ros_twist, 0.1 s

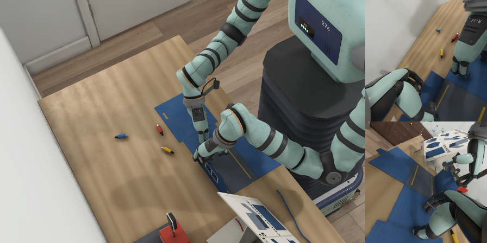R 433 -49 774, 0 0 -100, 34 94 1, 40, tips 13 13 104, 18 66 105, 3 66 105. L 464 65 832, -17 4 -98, -96 23 17, 23, tips 13 -15 90, 14 -64 92, 5 -37 62. Base. Camera 789 635 2042, -22 -50 -84, -88 48 -6

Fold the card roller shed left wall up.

right_twist: {linear: {x: 0.000, y: 0.000, z: 0.000}, angular: {x: 0.00, y: 0.00, z: 0.00}}
right_gripper: {position: 0.046}
right_thumb: {thumb_x: 0.000, thumb_y: 0.000, thumb_z: 0.000}
right_index: {index_x: 0.000, index_y: 0.000, index_z: 0.000}
right_middle: {middle_x: 0.000, middle_y: 0.000, middle_z: 0.000}
left_twist: {linear: {x: 0.047, y: 0.003, z: -0.009}, angular: {x: 0.00, y: 0.00, z: 0.00}}
left_gripper: {position: 0.023}
left_thumb: {thumb_x: 0.000, thumb_y: 0.000, thumb_z: 0.000}
left_index: {index_x: 0.000, index_y: 0.000, index_z: 0.000}
left_middle: {middle_x: 0.000, middle_y: 0.000, middle_z: 0.000}
cmd_vel: {linear: {x: 0.000, y: 0.000}, angular: {z: 0.00}}
